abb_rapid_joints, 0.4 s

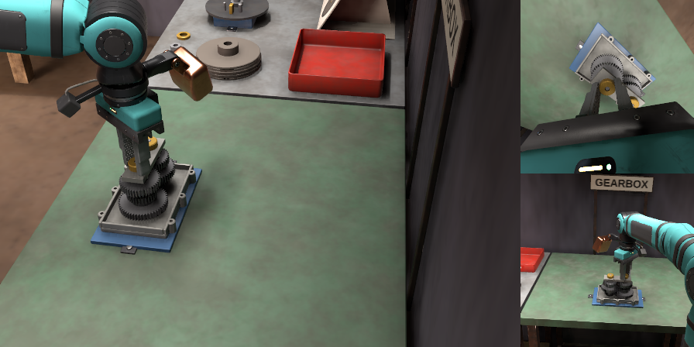R joints 19 -5 106 0 79 -35, 567 -176 953, 0 0 -100, -27 96 0, 26. Camera 379 -986 1563, 35 70 -62, 89 -46 -1
MoveAbsJ [19.2,-5.5,106.2,0.1,79.4,-34.9], vmax, fine, tool0;
g_MoveTo 26.3;

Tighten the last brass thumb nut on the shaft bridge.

MoveAbsJ [19.0,-5.4,106.3,-0.1,79.0,22.3], vmax, fine, tool0;
g_MoveTo 0.3;
